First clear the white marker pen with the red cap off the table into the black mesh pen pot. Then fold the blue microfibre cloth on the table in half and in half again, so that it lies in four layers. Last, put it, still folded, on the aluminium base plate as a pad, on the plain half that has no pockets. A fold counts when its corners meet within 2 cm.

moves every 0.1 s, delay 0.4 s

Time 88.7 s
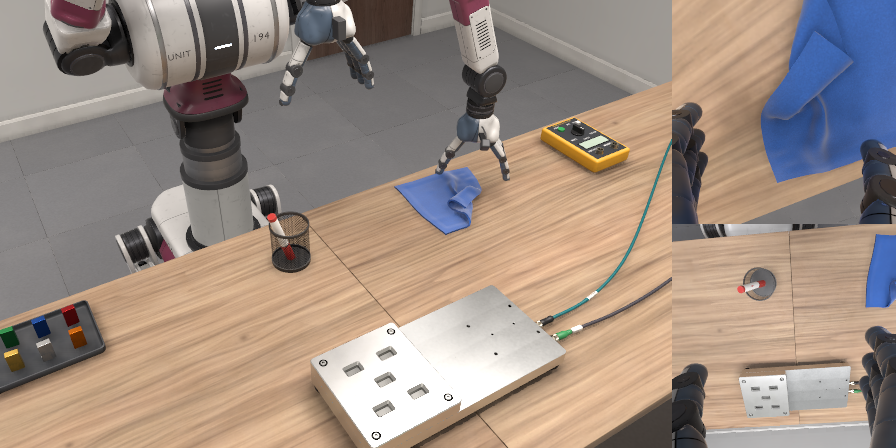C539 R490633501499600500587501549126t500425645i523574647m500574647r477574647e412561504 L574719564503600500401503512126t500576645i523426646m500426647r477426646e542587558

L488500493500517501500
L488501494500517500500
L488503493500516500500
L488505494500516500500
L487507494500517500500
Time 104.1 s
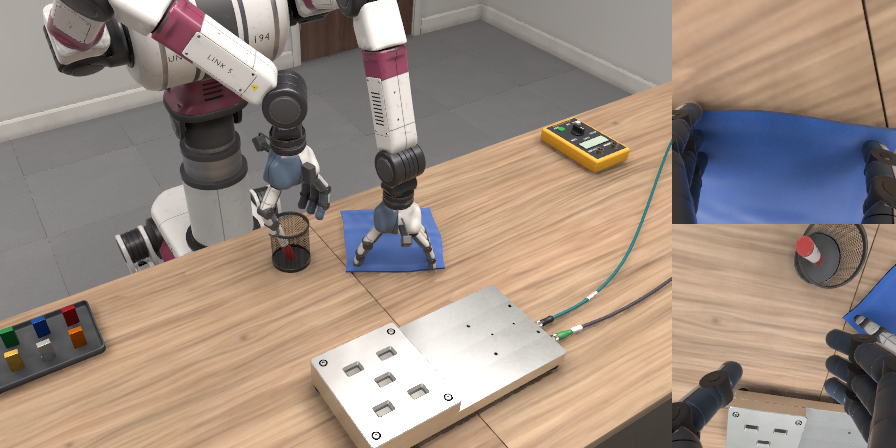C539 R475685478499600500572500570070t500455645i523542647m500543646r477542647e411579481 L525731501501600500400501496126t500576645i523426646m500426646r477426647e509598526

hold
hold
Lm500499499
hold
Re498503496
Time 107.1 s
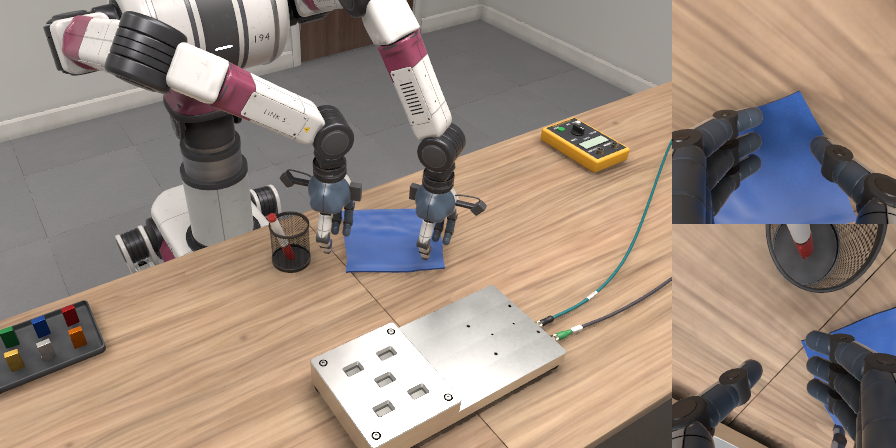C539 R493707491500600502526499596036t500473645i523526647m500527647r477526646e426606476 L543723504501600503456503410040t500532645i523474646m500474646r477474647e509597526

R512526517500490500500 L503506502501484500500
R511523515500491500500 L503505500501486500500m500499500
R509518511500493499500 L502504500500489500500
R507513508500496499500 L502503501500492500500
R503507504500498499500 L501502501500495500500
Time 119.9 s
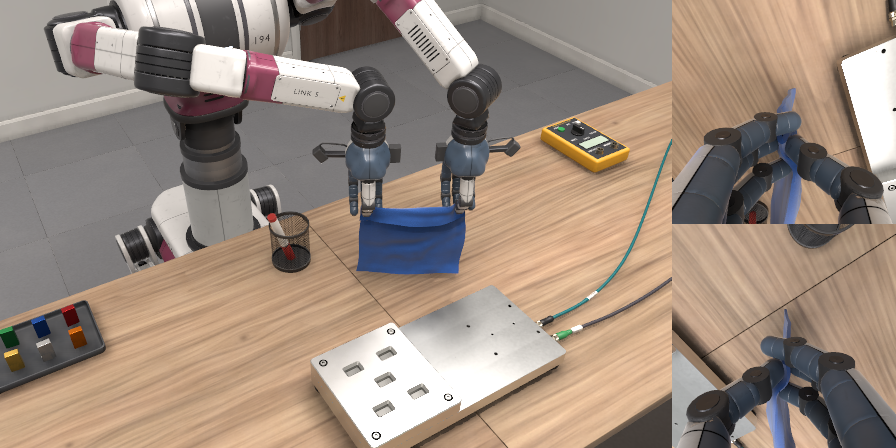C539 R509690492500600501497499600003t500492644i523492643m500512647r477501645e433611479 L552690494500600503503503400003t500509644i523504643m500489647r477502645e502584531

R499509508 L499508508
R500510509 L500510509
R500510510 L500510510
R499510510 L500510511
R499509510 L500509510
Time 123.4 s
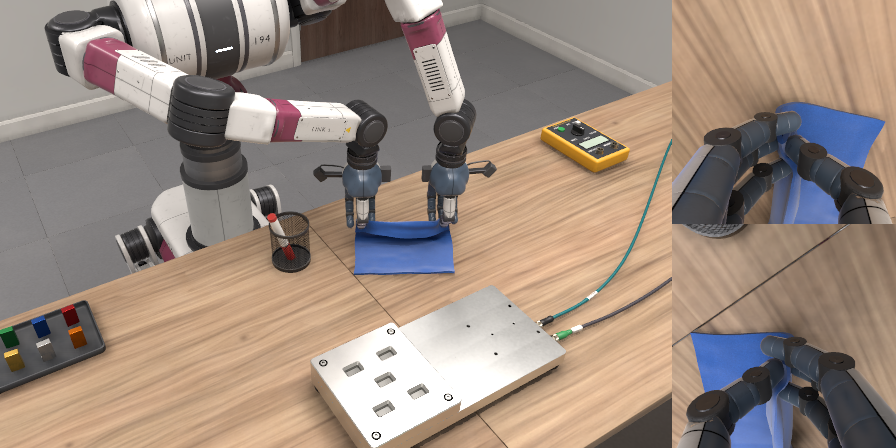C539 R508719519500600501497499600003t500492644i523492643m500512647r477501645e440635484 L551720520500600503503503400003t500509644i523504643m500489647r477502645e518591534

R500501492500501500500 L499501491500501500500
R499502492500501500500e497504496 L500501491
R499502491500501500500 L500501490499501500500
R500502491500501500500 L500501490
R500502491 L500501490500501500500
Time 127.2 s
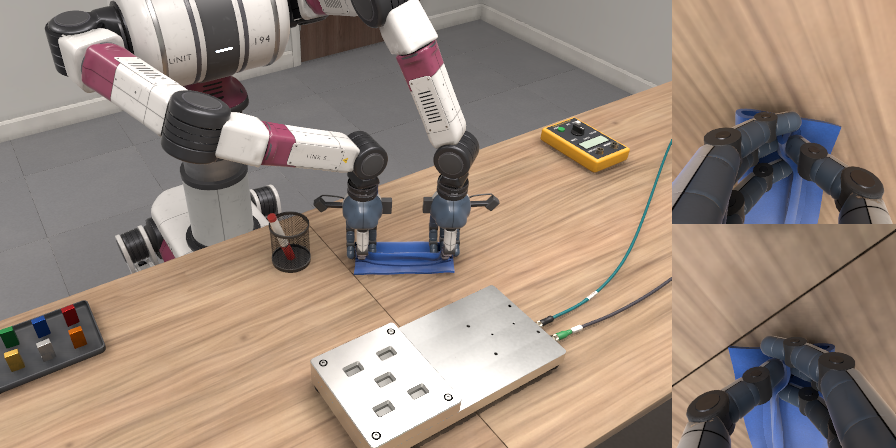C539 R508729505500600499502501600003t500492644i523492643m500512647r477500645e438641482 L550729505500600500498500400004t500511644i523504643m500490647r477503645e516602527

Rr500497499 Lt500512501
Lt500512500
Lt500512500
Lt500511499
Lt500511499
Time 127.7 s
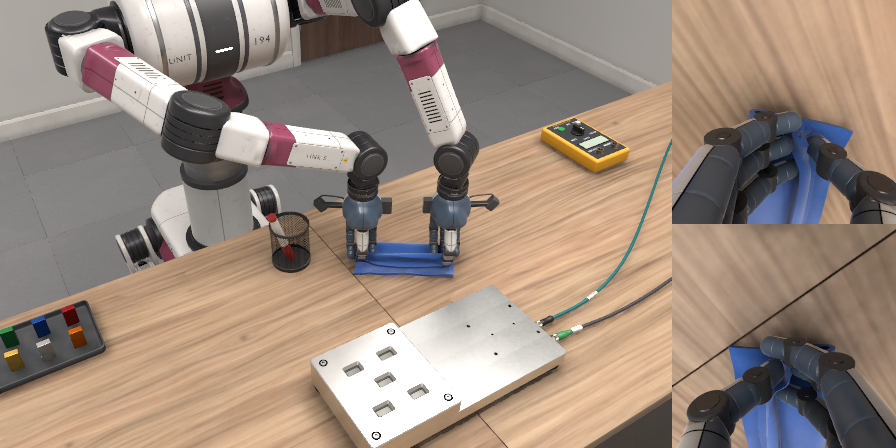C539 R508729505500600499502501600002t500492644i523492643m500512647r477499644e438641482 L550729505500600500498500400011t500529647i523504643m500500643r477507643e516602527

Lt500510498
Lt500508498
Rt500494500
Rt500491501
Rt500487503
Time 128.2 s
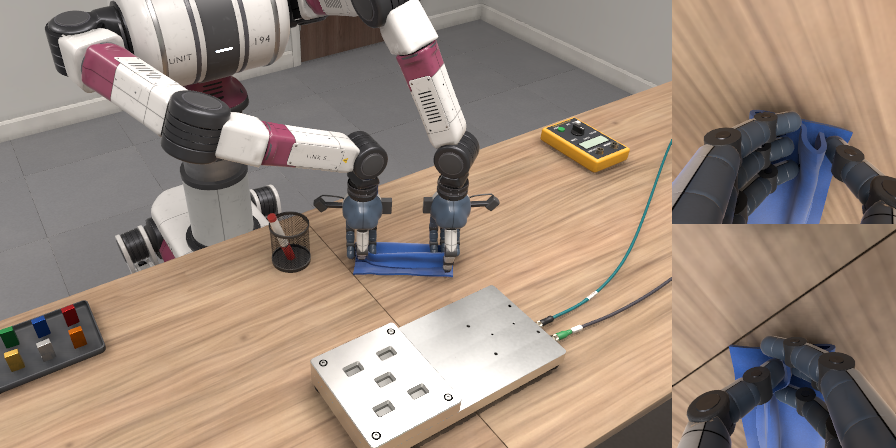C539 R508729505500600499502501600002t500492644i523492643m500512647r477498644e438641482 L550729505500600500498500400026t500544646i523504643m500501643r477507643e516602527

Rt500486503
Rt500486503
Rt500487502
Rt500488501
Rt500489500
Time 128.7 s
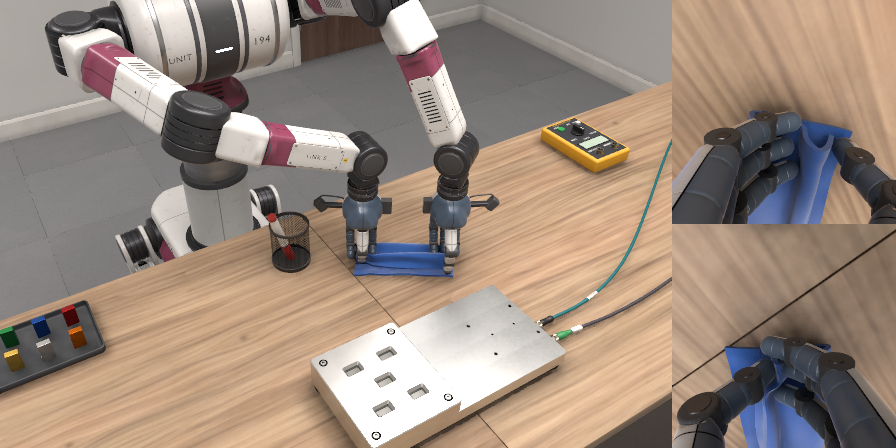C539 R508729505500600499502501600005t500483645i523492643m500506645r477497643e438641482 L550729505500600500498500400032t500550645i523504643m500501643r477507643e516602527

Rt500490499
Rt500490499
Rt500490499
Rt500489499
Rt500489498i500501500
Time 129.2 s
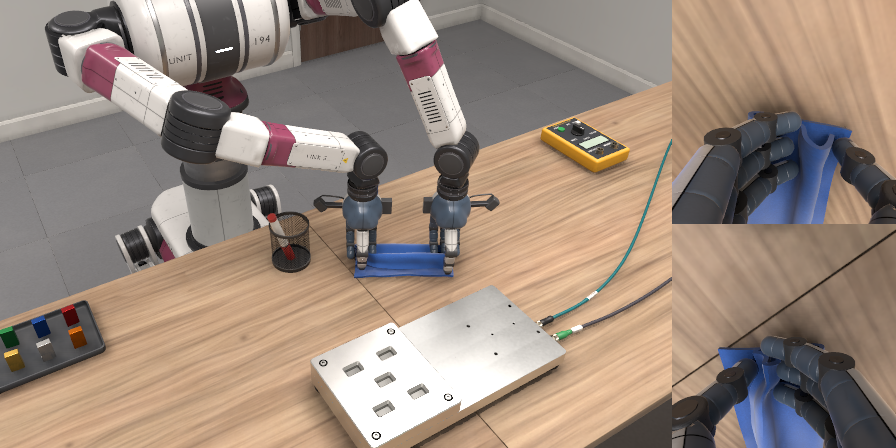C539 R508729505500600499502501600017t500466647i523492643m500501643r477497643e438641482 L550729505500600500498500400032t500551645i523504643m500501643r477507643e516602527

hold
R499497500t500508499i500524504m500514504r500519504 L500497500t500490501i500481504m500484504r500478504
R499491501t500512500 L500491500t500486501
R499487501t500512500r500517503 L500487500t500487500m500486503
R500488500t500511500m500506501 L500488500t500489500
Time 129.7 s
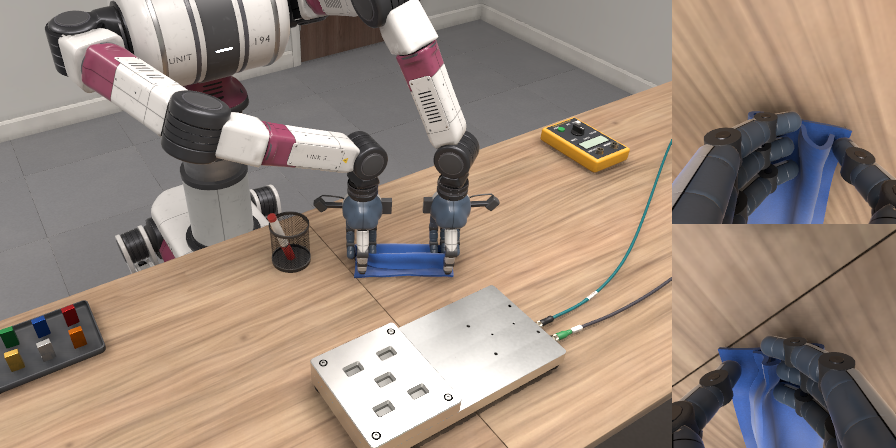C539 R508729505500600499502501600031t500453646i523492643m500501643r477497643e438641482 L550729505500600500498500400032t500551645i523504643m500501643r477507643e516602527

R500492499t500512499 L500492499t500488499
Rt500512500 L500497496501500500500t500488500
R499499499502500500500t500512500 L499499492t500488500r500499500
R499500499t500512500 L499500488502500500500t500488500
R499500499502500500500t500502499i500499499m500499499r500499499 L499500489502500500500t500496500
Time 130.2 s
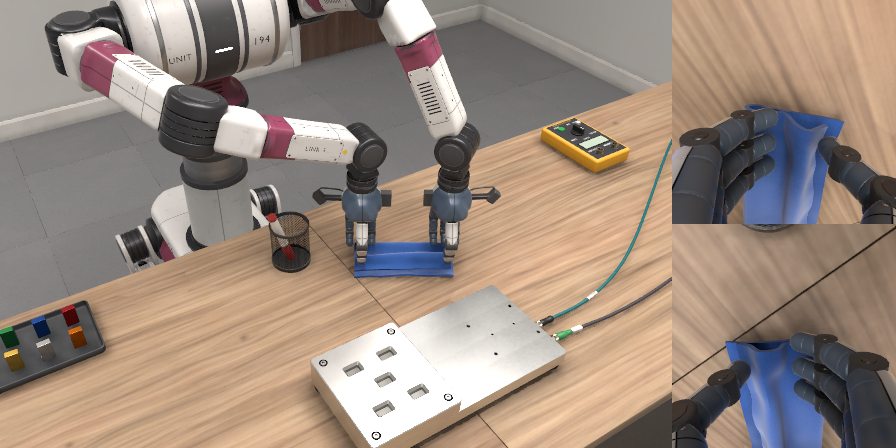C539 R507724505500600499502501600033t500464645i523515647m500515647r477515647e437638481 L550724505500600500498500400034t500537645i523485647m500485647r477486647e515599528

Rt500505498i500497499m500496499r500496499 Lt500495498i500503499m500503499r500503499
Rt500503500i500499500m500499500r500499500 L500500499t500496500i500499500m500499500r500500499
Rt500507498i500497499m500497499r500497499 Lt500495500i500499500m500499500r500499500
Rt500512496i500495498m500496498r500495498 Lm500499500r500499500
Rt500501500i500502500m500502500r500502500 Lt500498499i500501499m500501499r500501500
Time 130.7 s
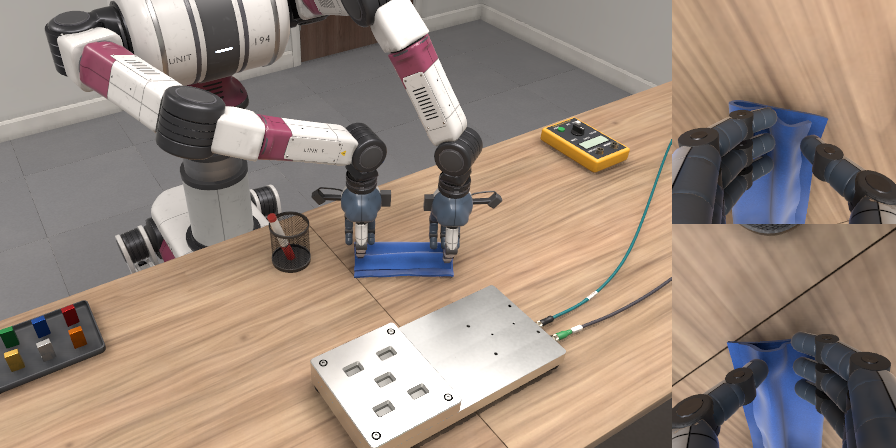C539 R507724505500600501502499600020t500477645i523515646m500515646r477515646e436637480 L550724500500600503498503400021t500523645i523485647m500485647r477485647e512601526

Rt500500501i500500501m500500501r500500501 L500500500t500493497i500504499m500504499r500504499
R500501499t500500501i500500501m500499500r500499500 Lt500501500i500498500m500498500r500497500
R500502496t500501500i500499500m500499500r500499500 L500502501
R500503493t500499500i500503500m500503500r500503500 L500503502m500496501r500496501
R501503493t500497502i500505501m500506501r500506501 L500504503t500502501
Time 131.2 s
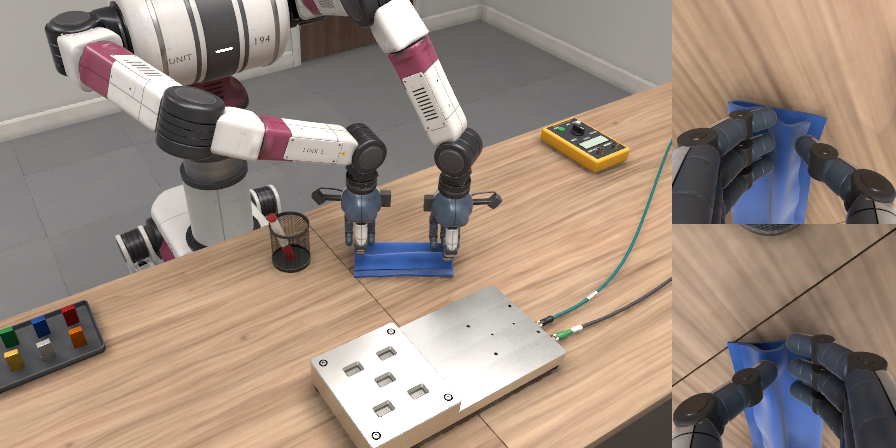C539 R507724505500600501502499600010t500485643i523512645m500512645r477512645e436638480 L550724500500600503498503400015t500518644i523485646m500485646r477485646e511601526

R501503494i500505501 L499504503
R500504496t500497501 L499505502i500499500
R500504498e499506500 L500506501
R500505499 L500507501
R500506500 L500506500
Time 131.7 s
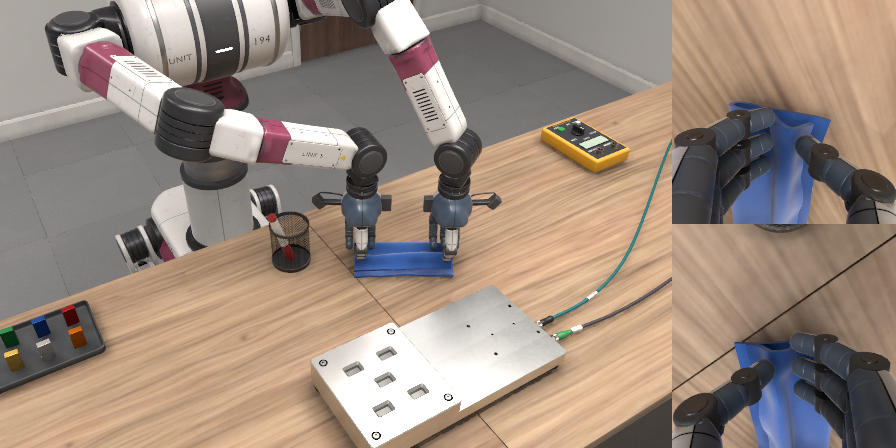C539 R507725502500600502502498600015t500483644i523515646m500515646r477515646e436638480 L550725501500600502498502400018t500519645i523483646m500483647r477482647e512602526

R500508500 L500506500
R500508500 L500506500
R500505499 L500505500
hold
R500501500
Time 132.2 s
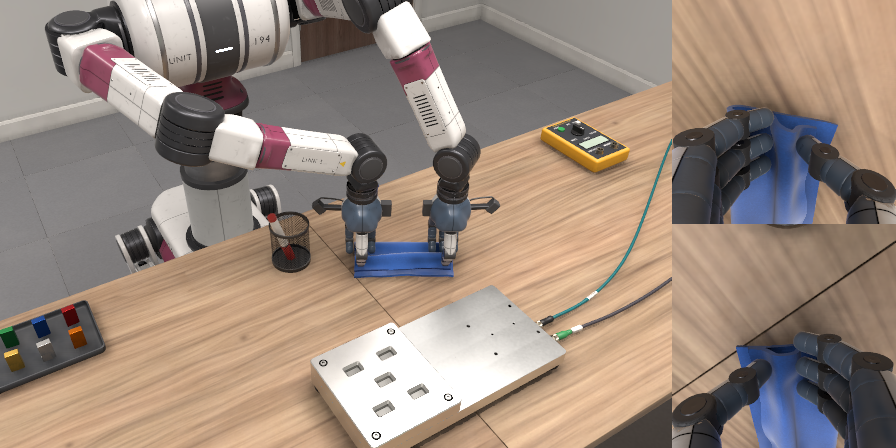C539 R507728502500600501502499600019t500481645i523517647m500517647r477517647e436640480 L550728502500600503498503400019t500519645i523482646m500483647r477482647e513604525

R500501500
Lm500499500
hold
hold
Rt500500501
R500501500
R500502500 L500502500
hold
hold
Rt500499500
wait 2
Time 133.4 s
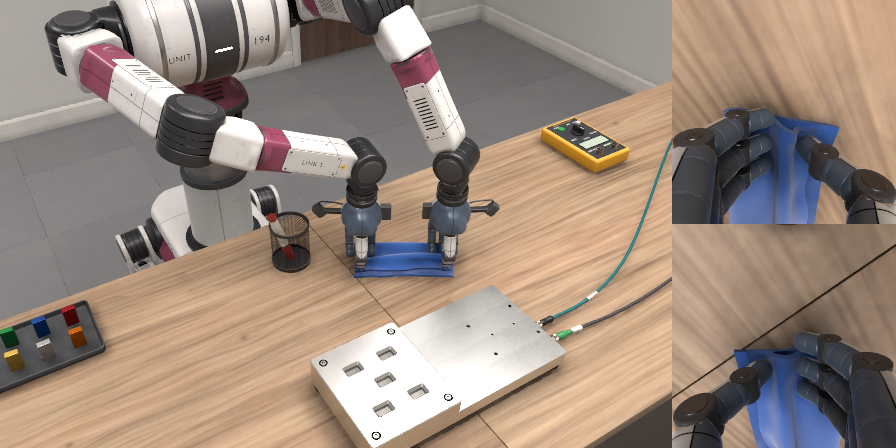C539 R507729501500600501502499600019t500481645i523517647m500518647r477517647e436642480 L550730502500600502498502400019t500519645i523482646m500483646r477483647e513605525

Rr500501500
hold
Li500500501m500499501
hold
Lr500500499
Lm500498500
R500502500497500500500t500499500 L500502500497500500500
R500502500494500500500 L500502500494500500500r500499500
R500502501495501500500 L500502501495500500500i500500499
hold
Lm500499501r500500501
Rm500500501 L500502499
Lt500501501
Rt500499500
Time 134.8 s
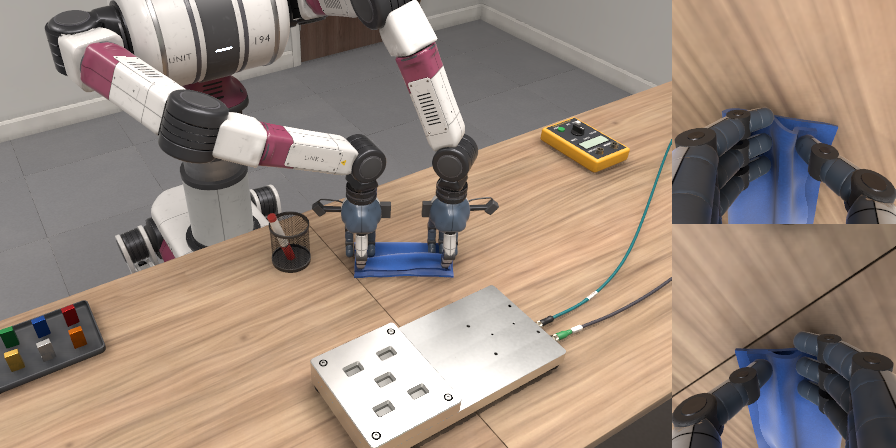C539 R507729502500600496503504600019t500481645i523517647m500518646r477518646e437640481 L550730502500600497498497400019t500519645i523483647m500482646r477482646e517603527

hold
Rr500500501
R500503499
Rt500490500i500509500m500510500r500509500 Lt500510500i500491501m500490501r500490501
R500502498t500488500m500512500r500511500 L500502498t500512500i500489501m500488501r500489501
R500503497t500487500m500513500r500512500 L500503497t500513499i500489500m500487500r500488500
R500502497t500490500m500511500r500510500 L500503497t500510499i500492500m500489500r500490500
R501502498501499501500m500509501 L501502498501500500500i500494500m500491500r500492500
R501502497t500498500i500499500m500505501r500504501 L501502498t500502499i500497500m500496500r500496500
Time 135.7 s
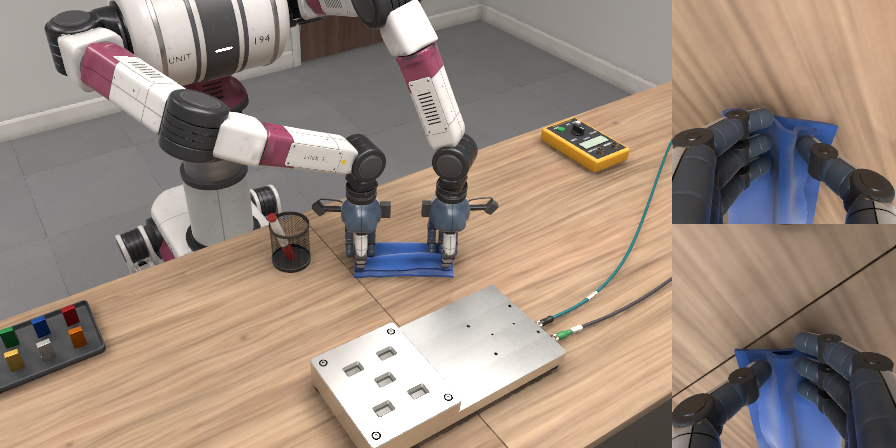C539 R507730502500600496503504600021t500480645i523518647m500518647r477518647e437640481 L550730502500600497498497400021t500520645i523481646m500482647r477482646e517603527

Rt500508499i500495499m500496500r500496500 L500502498t500492499i500504500m500504500r500504500
R500503499t500516497i500492498m500491499r500492499 Lt500485497i500508499m500509499r500509499
R500503500t500519495i500491497m500489498r500489498 L500503499t500481496i500511498m500511498r500511498
hold
Rt500507499i500496500m500495500r500494500 Lt500492498m500505499r500506499
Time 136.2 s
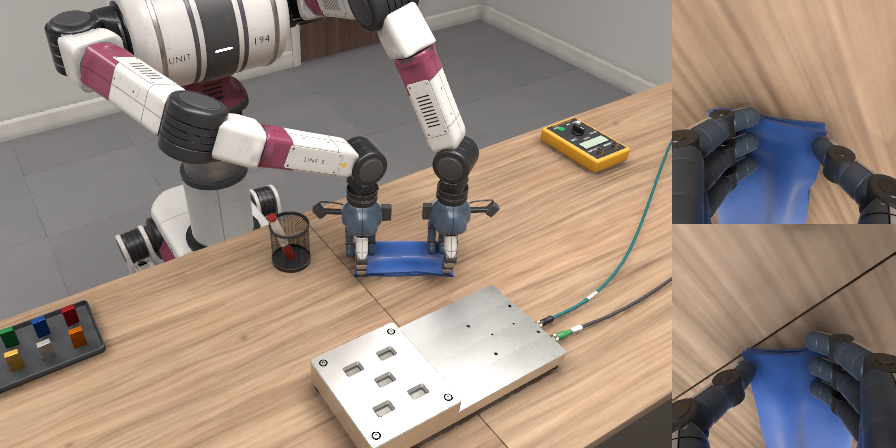C539 R507730500500600496502504600043t500467645i523526647m500528646r477528646e437640481 L550730500500600498498498400044t500532644i523471646m500471646r477471646e516604526

Rt500500501i500499501r500498501 Lt500499501i500502501m500503501r500503501
Rt500497502m500499501 Lt500503502m500501501r500501501
Rt500496502i500500501m500499501 Lt500504502i500500501r500500501
Rt500496502m500500501r500500501 Lt500504502m500500501r500500501
Rt500496502i500501501
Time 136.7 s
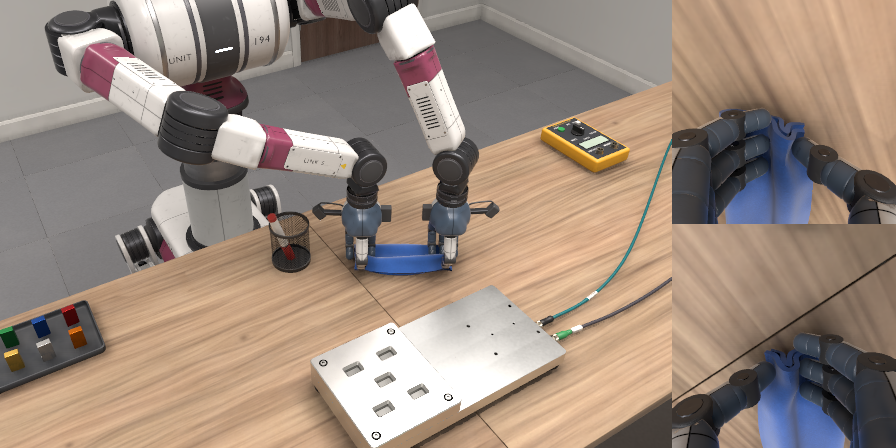C539 R507730500499600496502504600017t500485641i523516644m500519644r477519644e437641481 L550730500500600498498498400016t500515641i523481645m500481644r477481644e515604526

Lt500503502i500499501r500499501
hold
Lt500502501
Lr500500501
R500502498t500497501i500502501m500502501r500502501 L500502499t500502501i500498501m500498501r500498501
R500502497501500500500t500493501i500508501m500507501r500508501 L500502497501500500500t500507501i500493501m500493501r500493501
R500502496t500488501i500514500m500512501r500513501 L501501496t500512501i500488501m500488501r500487501
R500502496t500488501i500514500m500513501r500513501 L501501496t500513500i500488500m500487500r500487500
R501500498t500489500m500512500r500512500 L501500498t500512500i500489500m500488500r500488500
R500498499t500491500m500511501r500510501 L500498498t500509499i500491499m500490500r500490500
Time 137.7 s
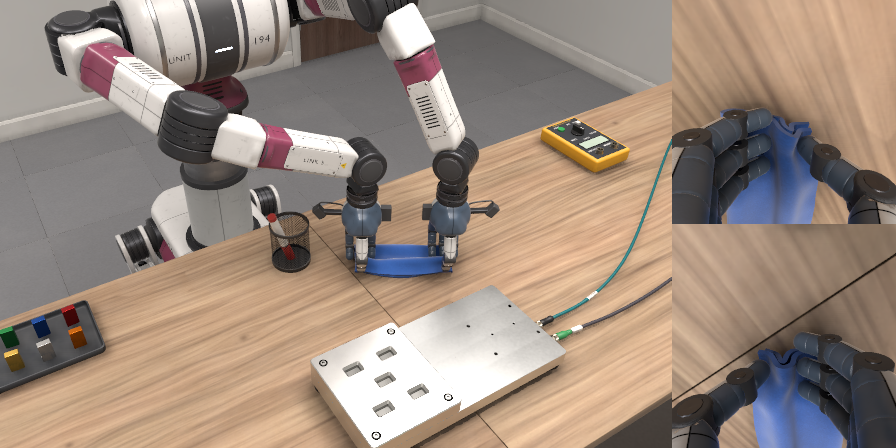C539 R507730499500600496502504600022t500479644i523517646m500519646r477518646e437640481 L550730500500600498498498400021t500520644i523481646m500481646r477482646e515604526

R500493500t500496500m500509500r500508500 L500493498500500500500
R500488500t500499500 L500487499t500501500m500495500r500495500
R500484500t500501500m500501500r500501500 L500483500t500498500i500501500m500499500r500499500
R500482500t500502500m500497500r500497500 L500483500t500491499i500505500m500505500r500505500
R501487500m500496500 L500488500t500498500i500503500m500504500r500504500
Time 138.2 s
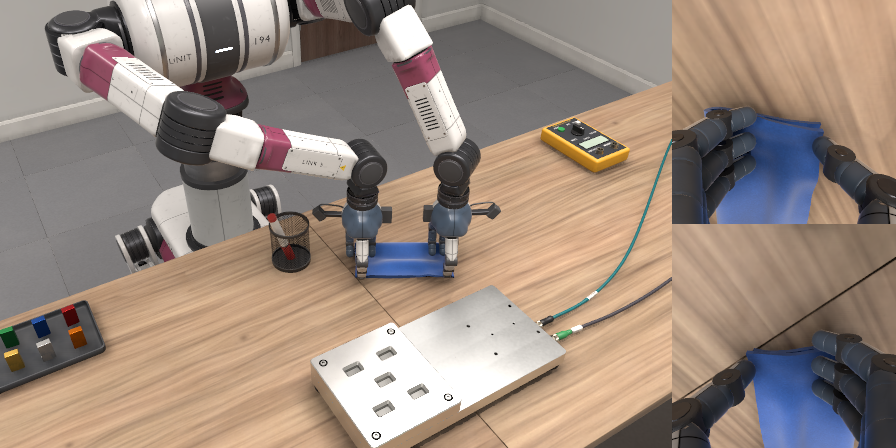C539 R507729498500600497502503600049t500466645i523532647m500532646r477532646e436640480 L550729498500600499498499400049t500534645i523467647m500467646r477468646e514605525

R501494500m500496500r500497500 L500494499t500495499i500502500
L500499500t500502500
hold
Lt500503501
R500499499501501500500t500505500i500495500m500495500r500495500 Lt500497501i500504501m500505500r500505500
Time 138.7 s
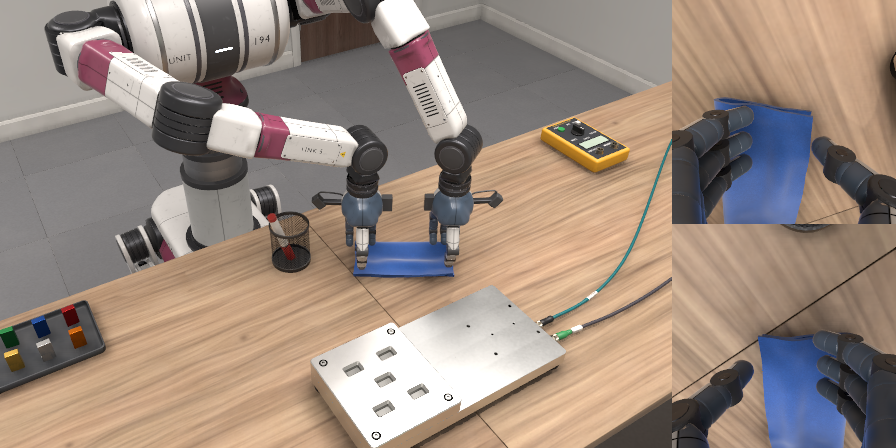C539 R507722498500600497502503600052t500465645i523533647m500535647r477534647e436635479 L550722498500600499498499400048t500532644i523467646m500467646r477467647e512599526

R498495497e496501496 L499500499500503500500
R495490494500501500500r500495500 L498499499501507500500i500504500r500505500
R493484492500502500500t500505499 L497497499501511500500t500497500i500502500m500501500r500501500
R491479490501503500500t500502500r500499500 L496496499501514500500t500492498i500504499m500504499r500504499
R489477488501504500500m500499500r500499500 L495496498501516500500t500499500i500501500m500501500r500501500
R486477486501504500500 L494497497501517500500
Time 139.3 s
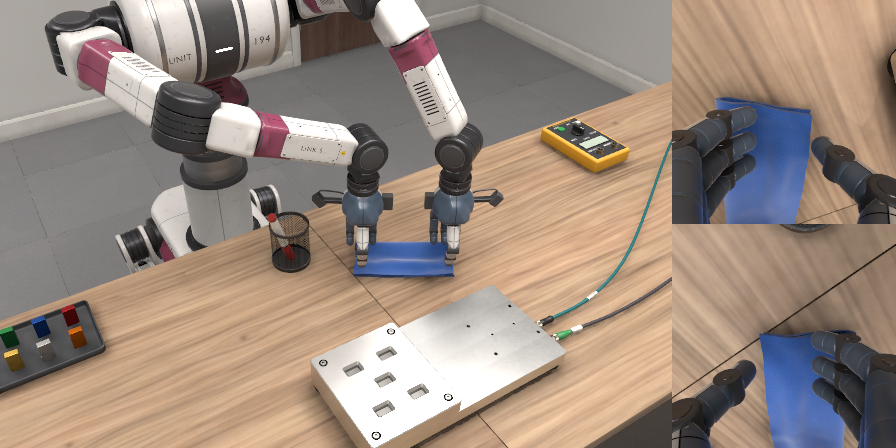C539 R507720497500600498503502600044t500468645i523530647m500530647r477530647e435635479 L550721498500600499496499400044t500531645i523470647m500470646r477470647e512599527

R485478486501504500500e482488486 L493498497500517500500
R484479487501504501500 L492499498500517500500
R483481487501504501500 L490500499500517500500
R483481486500504500500 L488500500500517500500t500501500
R481482486500504500500 L486500501500517500500
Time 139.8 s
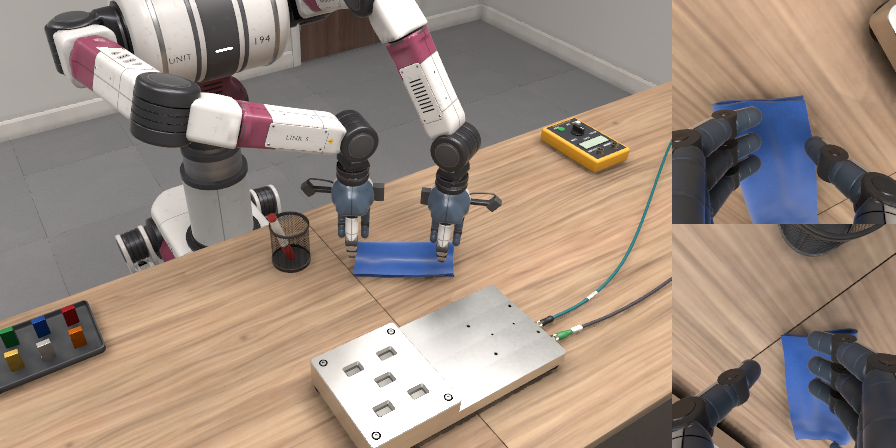C539 R502711492500600499508501600039t500471645i523528647m500528647r477528647e428627473 L548720497500600501474501403036t500527644i523473646m500473646r477473646e511597527

R479482485500504501500e478489489 L484500503500517500500
R478483485500505501500 L482501504500517500500
R478484485500505500500 L481501505500517500500
R477486485500504500500 L481500505500517500500
R476487484500504501500e475493491 L481501505500517500500
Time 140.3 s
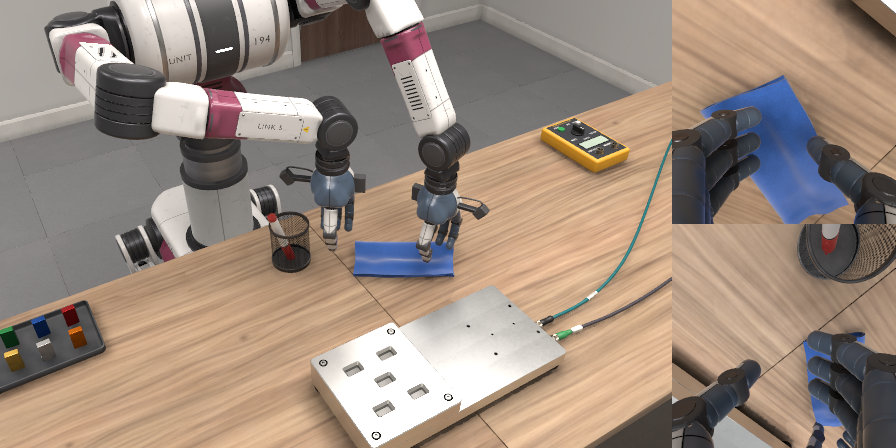C539 R492699485500600499516501599039t500471645i523528647m500528647r477527647e417620466 L542719497501600500443501418039t500529645i523473646m500473646r477473646e510595528

R476488485501504501500 L482501504500517501500
R476489485501505501500 L483501503500517500500
R475490485500505500500 L483503503500517500500
R473492485500505500500e471496494 L483505504501517500500
R472492484500506501500 L483506503501517501500
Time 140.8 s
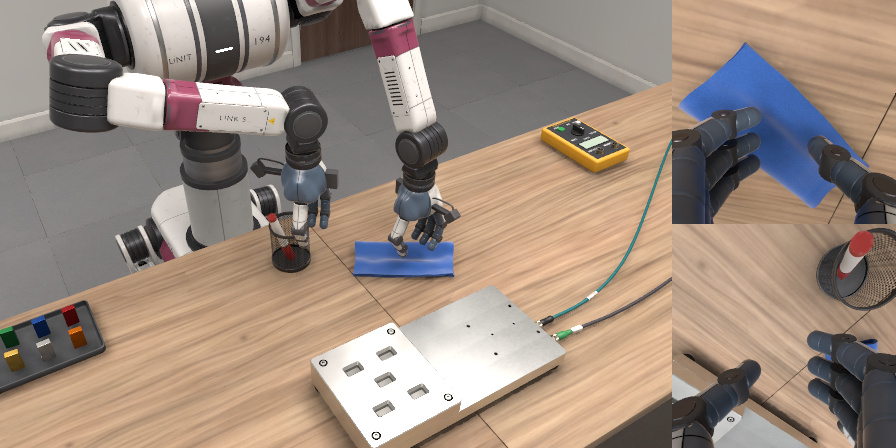C539 R480691477500600499524501597039t500471645i523528647m500528647r477527647e404614461 L532719499501600500420501440039t500529645i523473646m500473646r477473646e508591529

R471494485500506501500 L483507502500517501500
R470495486500505501500e469498497 L482508502500517501500
R470496486500505500500 L482509502500517500500
R471496487500505500500 L483508501500515500500
R475497489500505501500 L486508501500513500500
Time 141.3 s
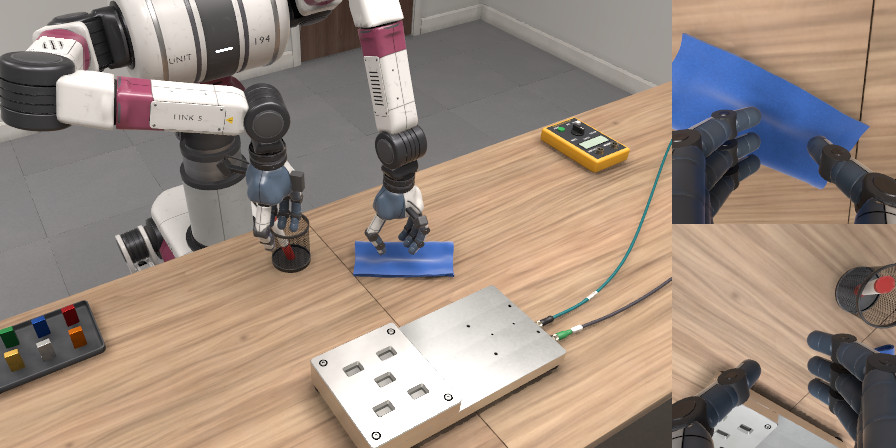C539 R466686469500600500533500594039t500471645i523528647m500528647r477527647e389611458 L523721501501600501405501468039t500529645i523473646m500473646r477473646e506590529

R482498492500503501500 L490506500500510500500
R488499494500502500500e487503499 L493504500500506500500
R494500497 L497501500500503500500
L499500500
hold
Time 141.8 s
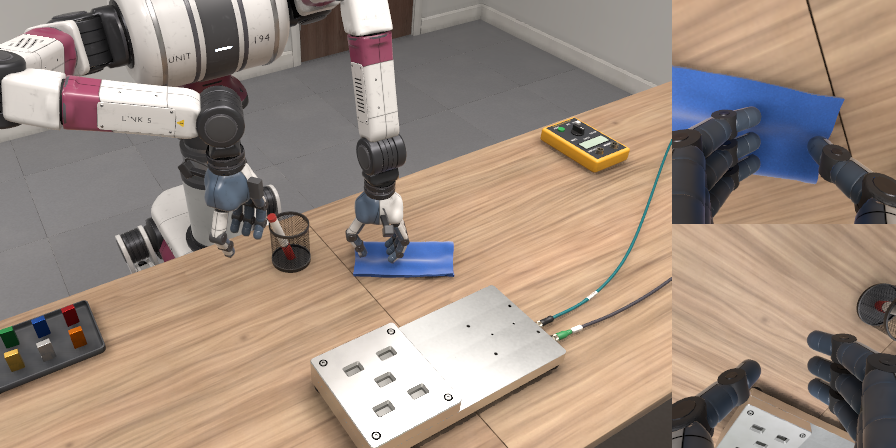C539 R451684462500600500542500591039t500471645i523528647m500528647r477527647e373610458 L515725502501600500400501496039t500529645i523473646m500473646r477473646e504592527

hold
L500501500
L501503500
R500500500 L501504500
L500505500
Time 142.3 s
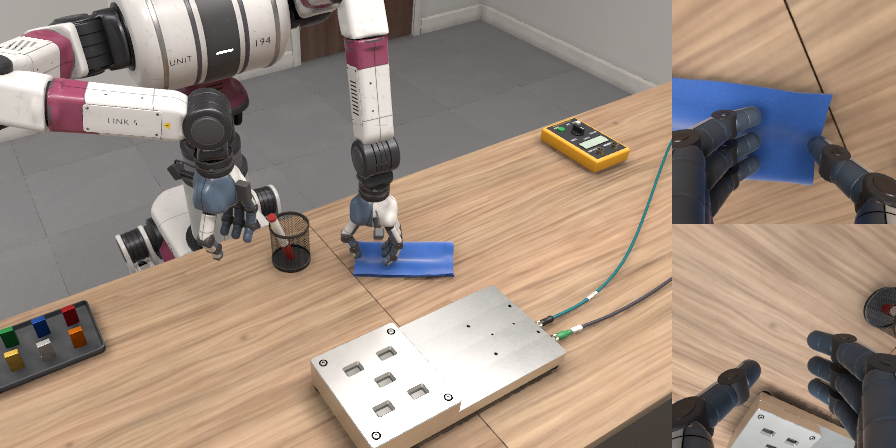C539 R448683461500600500543500590039t500471645i523528647m500528647r477527647e369610458 L513726502501600500400501502039t500529645i523473646m500473646r477473646e503593526

L500505500
L500506500
L500505499
L500503499
hold
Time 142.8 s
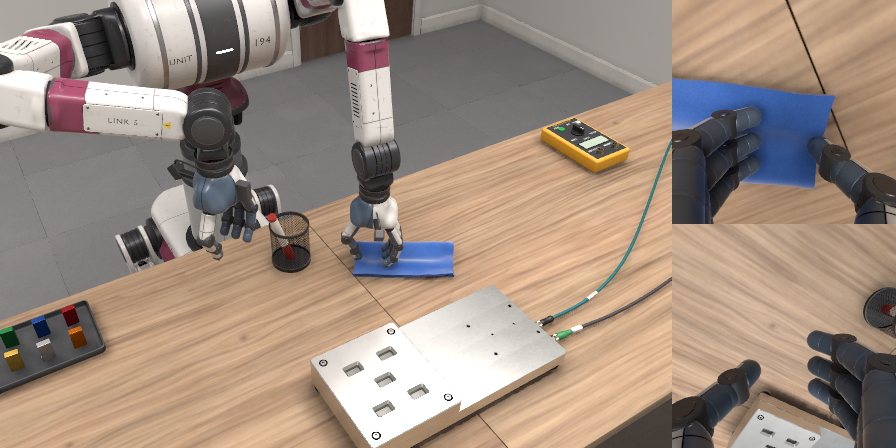C539 R448683461500600500543500590039t500471645i523528647m500528647r477527647e369610458 L513728502501600500400501502039t500529645i523473646m500473646r477473646e503594526

hold
L500502500
hold
Lr500499500
L500502500
Lm500500501
hold
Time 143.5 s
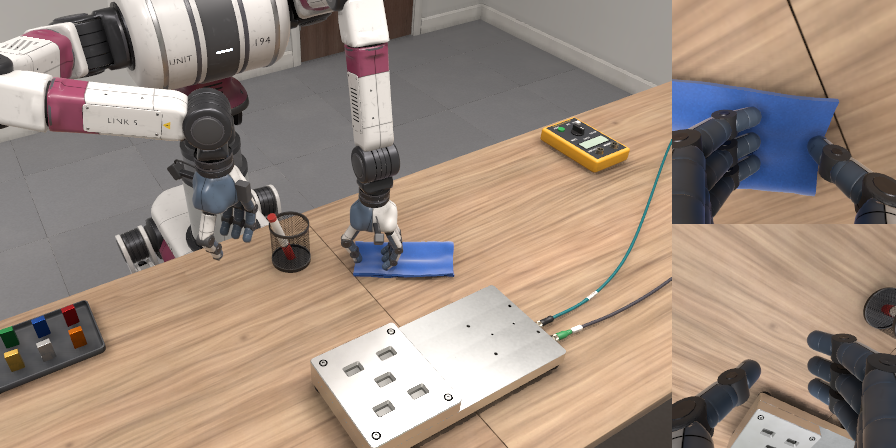C539 R448684461500600500543500590039t500471645i523528647m500528647r477527647e369610458 L513730502501600500400501502039t500529645i523473646m500473646r477473646e504596525

L500502500r500499501
Lt500501500
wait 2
Lt500495500i500504500m500505500r500505500
hold
L500503500i500504500m500506500r500505500
Lt500495500i500504500m500506500r500505500
Lt500495500i500504500m500506500r500505500
L499502500500500501500i500504500m500506500r500505500
Lt500495500i500504500m500506500r500505500
Lt500495500i500504501m500506500r500505500
L499503501t500495500i500504501m500506500r500505500
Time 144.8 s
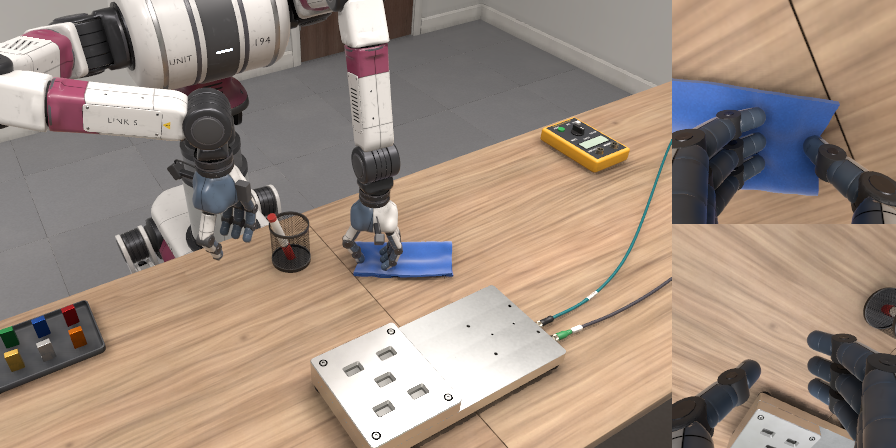C539 R448684461500600500543500590039t500471645i523528647m500528647r477527647e369610458 L513730502501600500400501502030t500525645i523477646m500478647r477478647e504596525

Lt500495500i500504500m500506500r500505500
Lt500495500i500505500m500506500r500505500
Lt500495500i500505500m500506499r500505500
Lt500495500i500505500m500507499r500505500
L499502500t500495500i500505500m500507499r500505500
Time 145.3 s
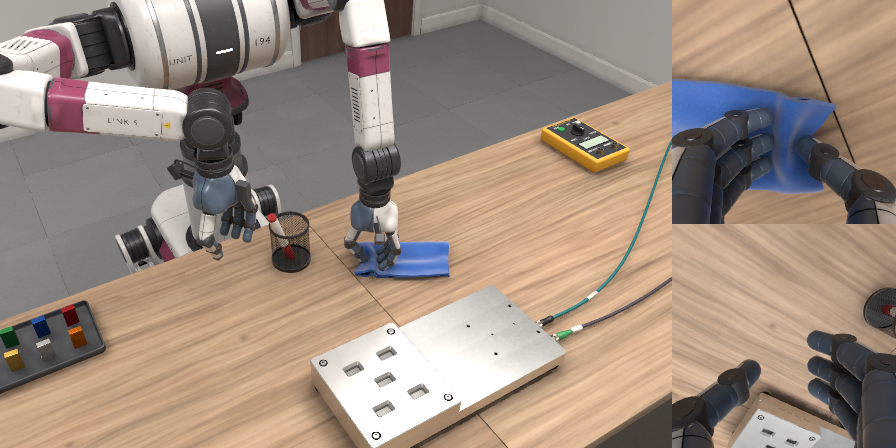C539 R448684461500600500543500590039t500471645i523528647m500528647r477527647e369610458 L513730502501600500400501502017t500519645i523482647m500485647r477484647e504596525

Lt500495500i500505500r500505500
L499503500t500499500i500505500m500502499r500506500
Li500505500r500506500
Li500506500r500507499
Lt500499499i500506500r500507499
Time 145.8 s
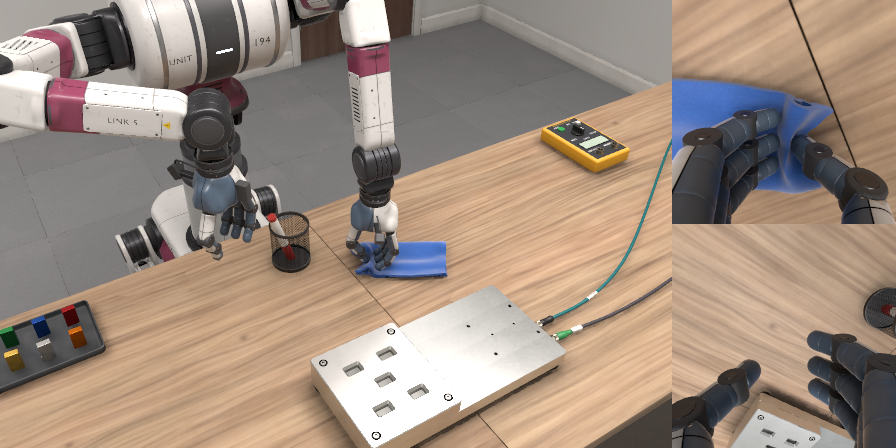C539 R448684461500600500543500590039t500471645i523528647m500528647r477527647e369610458 L513730502501600500400501502008t500514645i523488647m500489647r477490647e504596525

Li500506499
L498502500t500495498i500503498m500503499r500503498
Lt500489496i500505497m500506498r500505497
Lt500484493i500507496m500509497r500508496
Lt500482492i500508496m500510496r500509496
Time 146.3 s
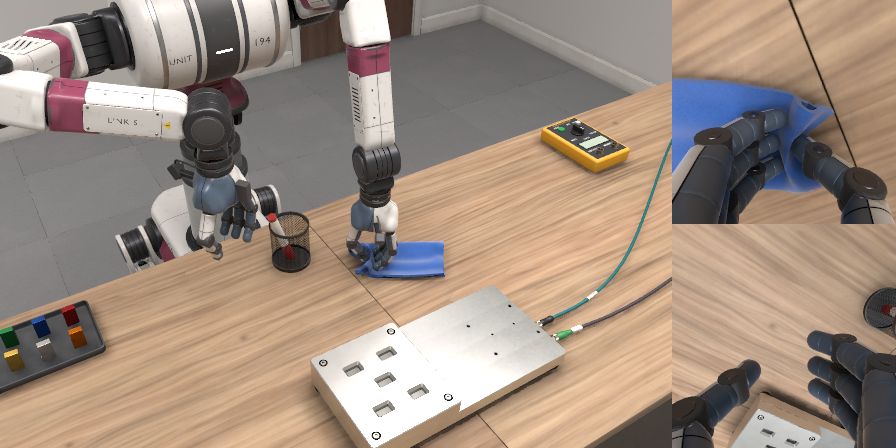C539 R448684461500600500543500590039t500471645i523528647m500528647r477527647e369610458 L513730502501600500400501502008t500515646i523494648m500489647r477495648e504596525

hold
Lt500485493r500506497
hold
L500502501
hold
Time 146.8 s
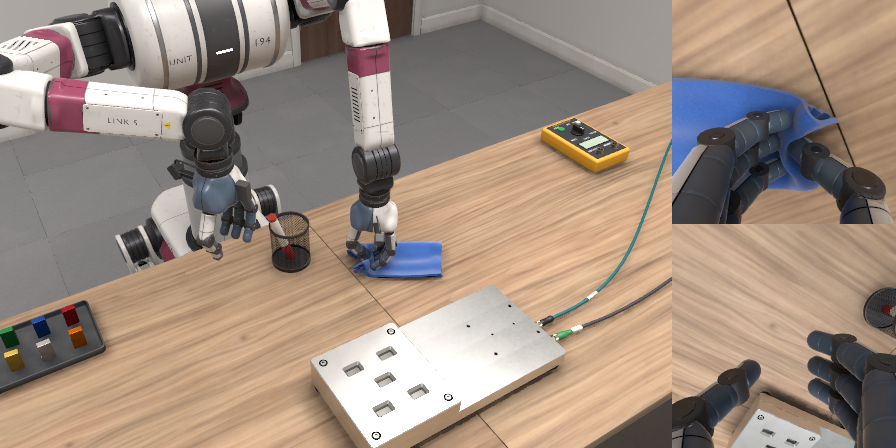C539 R448683461500600500543500590039t500471645i523528647m500528647r477527647e369610458 L513730502500600500400500502005t500512644i523498645m500490647r477499646e504596525

L500501500
L500499500500500501500
L500497500
L501494500500500502500
L502491500500500502500
L503490500500500502500
L504491500500500502500i500503499
L504493501500500503500
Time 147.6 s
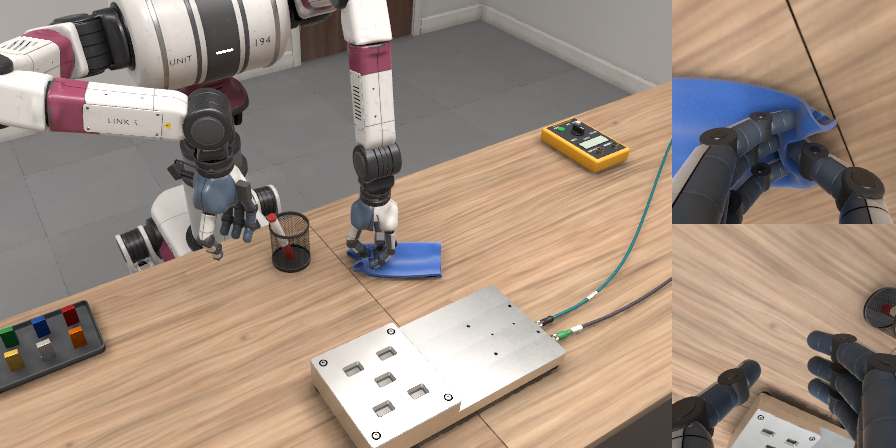C539 R448684461500600500543500590039t500471645i523528647m500528647r477527647e369610458 L513729502499600500400499502004t500511644i523500644m500489647r477501645e505595526

L505493500500500503500
L506493500500500504500
L507493500500500504500
L508494500500500504500
L509495500501500504500
